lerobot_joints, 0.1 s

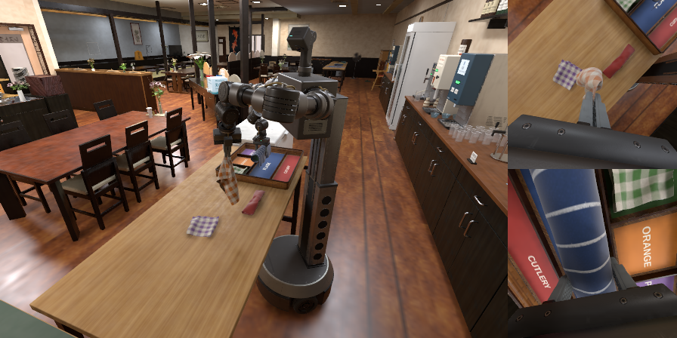R joints 57 72 -122 138 -43 -50 79, 167 -382 121, 0 0 -100, 84 -55 0, 59. L joints 106 49 -98 117 -72 18 72, 471 239 406, 0 -31 -95, -100 0 0, 2. Torso joints 918. Base. Camera 567 1246 841, -19 -87 -45, -98 21 0
{"right_j1.pos": 57.0, "right_j2.pos": 72.3, "right_j3.pos": -121.9, "right_j4.pos": 137.7, "right_j5.pos": -43.0, "right_j6.pos": -49.8, "right_j7.pos": 79.0, "right_grip.pos": 54, "left_j1.pos": 106.0, "left_j2.pos": 48.6, "left_j3.pos": -97.6, "left_j4.pos": 117.4, "left_j5.pos": -71.6, "left_j6.pos": 17.7, "left_j7.pos": 72.3, "left_grip.pos": 2, "t1.pos": 917.6, "forward.pos": 0.0, "left.pos": 0.0, "turn_left.pos": 0.0}

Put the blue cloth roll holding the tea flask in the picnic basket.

{"right_j1.pos": 53.9, "right_j2.pos": 71.4, "right_j3.pos": -121.4, "right_j4.pos": 135.1, "right_j5.pos": -38.5, "right_j6.pos": -50.2, "right_j7.pos": 75.2, "right_grip.pos": 45, "left_j1.pos": 105.9, "left_j2.pos": 48.7, "left_j3.pos": -97.6, "left_j4.pos": 117.4, "left_j5.pos": -71.6, "left_j6.pos": 17.7, "left_j7.pos": 72.2, "left_grip.pos": 0, "t1.pos": 917.7, "forward.pos": 0.2, "left.pos": 0.0, "turn_left.pos": 0.0}
